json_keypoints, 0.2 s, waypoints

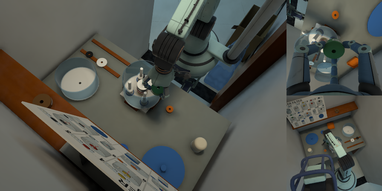R 369 48 205, 1 1 -100, 100 5 1, 48, tips 0 -33 146, 27 16 146, -28 16 146. Base. Camera 713 192 916, -36 -22 -91, -62 79 6
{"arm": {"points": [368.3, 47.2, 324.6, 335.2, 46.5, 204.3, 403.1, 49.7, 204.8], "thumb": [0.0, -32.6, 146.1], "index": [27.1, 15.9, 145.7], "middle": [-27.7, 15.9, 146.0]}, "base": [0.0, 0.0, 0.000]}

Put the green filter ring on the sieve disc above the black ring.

{"arm": {"points": [350.2, -27.2, 348.5, 323.9, -29.1, 228.4, 377.0, -25.6, 228.5], "thumb": [0.0, -16.6, 140.5], "index": [8.2, 4.5, 137.4], "middle": [-7.7, 4.2, 137.1]}, "base": [0.0, -0.2, 0.000]}
